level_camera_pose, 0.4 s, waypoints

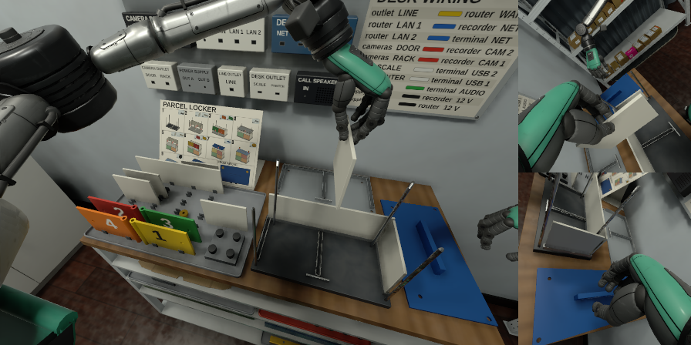R 500 424 227, 0 100 0, -70 0 71, 25, tips 15 27 124, 21 67 126, 4 67 125, -12 67 122, -27 70 109. L 155 199 321, 2 100 -1, -95 2 32, 1, tips 16 -39 125, 22 -56 126, 5 -55 125, -12 -53 121, -28 -51 109. Base. Head 15 40. Camera 616, -1 67 74, 100 1 0
R625606307500600500430500571025t500500500i500500500m500500500r500500500l500500500 L539550330502600499405502532001t500500500i500500500m500500500r500500500l500500500 B500500500 E500500

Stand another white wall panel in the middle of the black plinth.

R625606307500600500430500571024 L543571328503600499407503536000t501484495i499509497m499502500r500502499
